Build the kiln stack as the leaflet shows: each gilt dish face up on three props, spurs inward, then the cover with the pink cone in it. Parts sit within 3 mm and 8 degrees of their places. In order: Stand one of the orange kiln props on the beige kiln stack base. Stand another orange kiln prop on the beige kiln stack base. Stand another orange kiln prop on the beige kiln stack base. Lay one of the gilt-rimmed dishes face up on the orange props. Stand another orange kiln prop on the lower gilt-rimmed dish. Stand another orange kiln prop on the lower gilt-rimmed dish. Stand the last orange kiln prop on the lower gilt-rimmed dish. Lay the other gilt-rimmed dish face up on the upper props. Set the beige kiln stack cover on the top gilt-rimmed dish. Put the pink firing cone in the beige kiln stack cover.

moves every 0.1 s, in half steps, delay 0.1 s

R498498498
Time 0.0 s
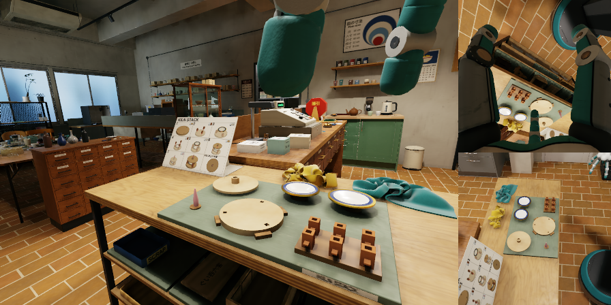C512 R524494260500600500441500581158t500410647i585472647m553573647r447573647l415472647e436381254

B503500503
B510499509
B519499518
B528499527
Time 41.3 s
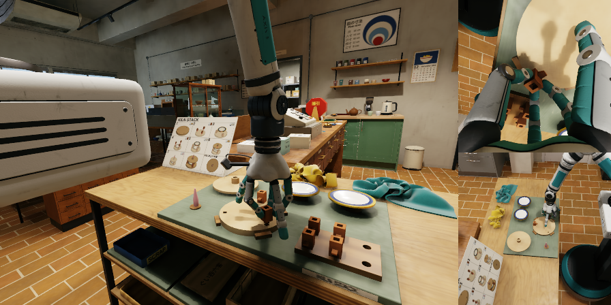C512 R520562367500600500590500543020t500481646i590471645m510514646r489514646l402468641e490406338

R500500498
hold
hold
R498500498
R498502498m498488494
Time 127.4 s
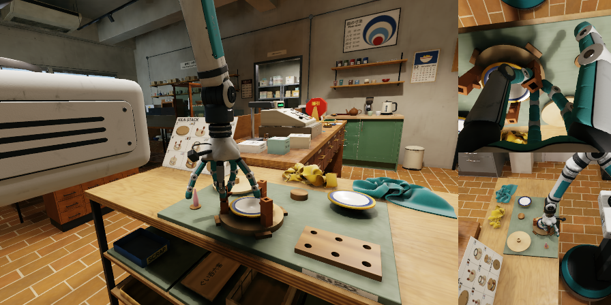C512 R493555384500600500506500600019t500481647i589471645m509513646r489514645l411471645e472400345

R502504498
R500504498
R500504498
R502504498
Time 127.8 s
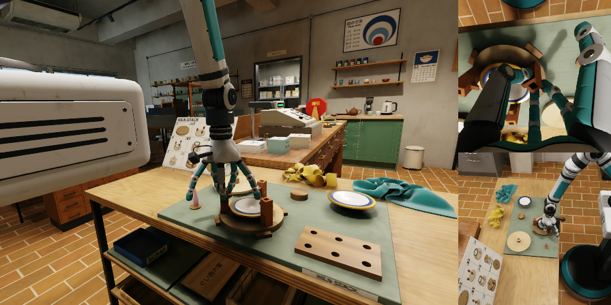C512 R493556385500600500506500600019t500481647i589471645m509513646r489514645l411471645e472401346

R502502498
R502502498
hold
hold
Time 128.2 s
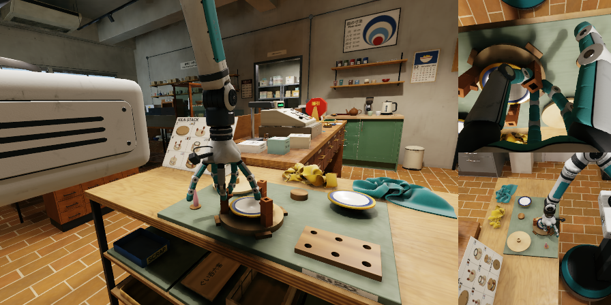C512 R493556385500600500506500600019t500481647i589471645m509513646r489514646l411471645e472402346

R500502498t500512494m498487494r500494498
R498500498t500504498m499496498r500498499
Rt500499500m500501500r500501500
hold
Rm501500500r499501500
Rt500500499m501500500
Rt500497500i503499499m503503500r497503500l497499499
Rt500493500i510497495m507507500r495506501l490497495
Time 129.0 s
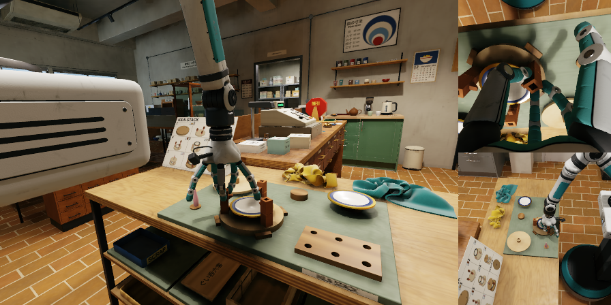C512 R493557385500600500506500600023t500479647i589471645m510515646r489516646l411471645e472402346

Rt500490500i516495491m508510500r494508501l487496493
Rt500490500i515495490m508510501r493510501l487496492
Rt500490500i512496491m507510501r493510500l488496491
Rt500490500i508497493m507509500r493510500l490497492
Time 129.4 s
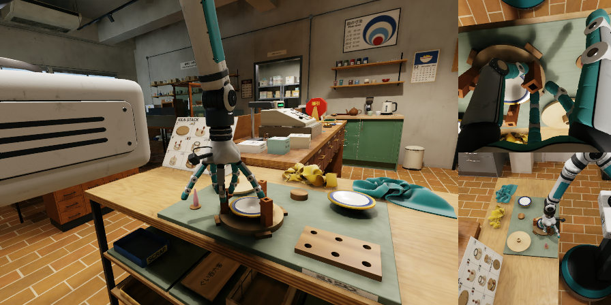C512 R493557385500600500506500600044t500469647i603467637m517524646r483523647l399467638e472402346

Rt500489500i506498495m507509500r493510500l492497494
Rt500489500m507510500r493510500
Rt500489500m507510500r493510500
R500494498t500489500m507510500r493510500
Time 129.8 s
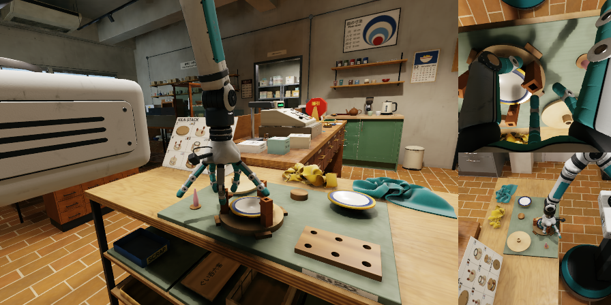C512 R493557385500600500506500600068t500457647i612464630m524533647r475534647l389464630e472402346

R500486498t500489500m507509500r493510500
R501478496t500489500m507509500r493510500
R501472494t500489500m507509500r493509500
R503466494t500489500m507510500r493509500
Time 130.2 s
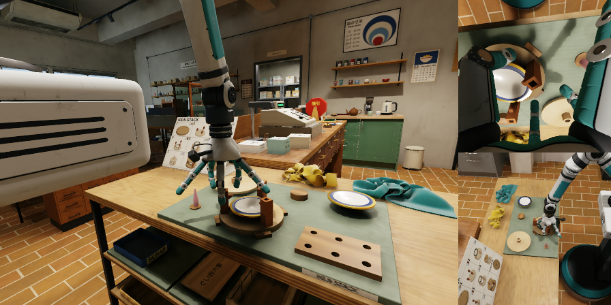C512 R493554385500600500506500600100t500441647i612464629m534546647r466547647l388463629e471400345

R511458498t500490500m507510500r493509500
R526456501500504500500t500490500m506510500r493509500
R553464501500510500500t500491500m506508500r494508500
R575478501500512500500
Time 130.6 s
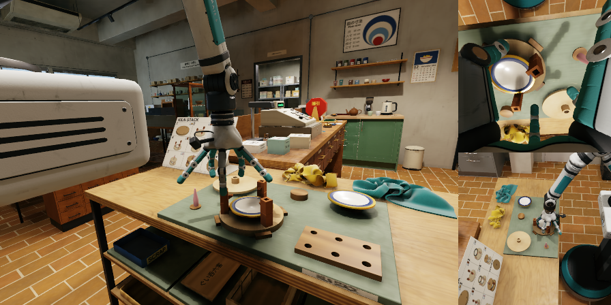C512 R495546385500600500507500600128t500428647i612464629m542558647r457559647l388463629e470396339

R585492503500514500500
R587498503500514500500
R586498499500514500500
R584498497500516500500
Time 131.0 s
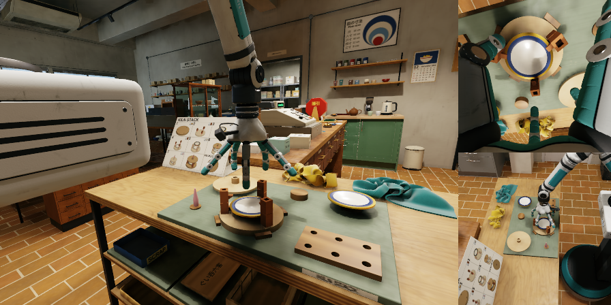C512 R513544386500600500517500599140t500422647i612464629m546563647r454563647l388463629e477398338

R582500496500516498500
R582498498500514498500
R583496501500514498500
R583498501500514500500
